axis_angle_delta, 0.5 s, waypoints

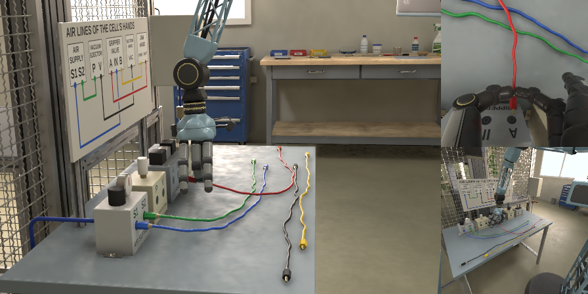R 739 -14 55, -4 16 -99, 21 97 14, 0, tips 0 -13 159, 30 102 173, 0 9 161, -30 101 173. Base. Camera 873 1393 493, -13 -96 -24, -99 14 -2

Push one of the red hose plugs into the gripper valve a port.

position: 1.6 -0.5 -0.7; thumb: 0.0 1.9 -1.3; index: 0.0 -0.4 0.2; middle: 0.0 -3.0 -2.3; ring: 0.0 -0.4 0.2
base: 0.0 0.0 0.0
